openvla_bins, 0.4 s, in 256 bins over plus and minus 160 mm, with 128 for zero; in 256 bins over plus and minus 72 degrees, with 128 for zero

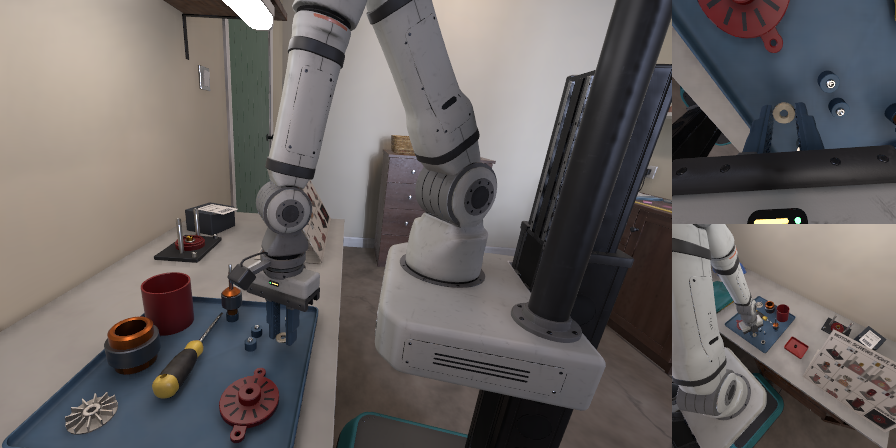R -90 186 531, -6 95 31, -90 -19 39, 23. Base. Camera 1164, 6 -95 -31

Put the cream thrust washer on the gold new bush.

131 82 112 128 128 128 45 128 128 128
